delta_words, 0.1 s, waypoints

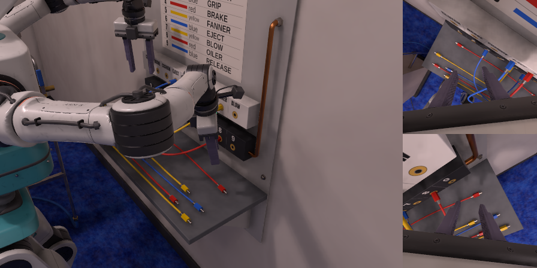R 42 543 773, 17 96 22, 1 22 -98, 44. L -198 414 1086, 3 99 13, 98 0 -21, 57. Camera 687, 0 53 85, 100 -1 0

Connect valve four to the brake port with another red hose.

R right 2 down 6 near 8 tipnear 3 cw 8 tipleft 3 open 4 L left 20 down 21 away 17 ccw 10 open 9
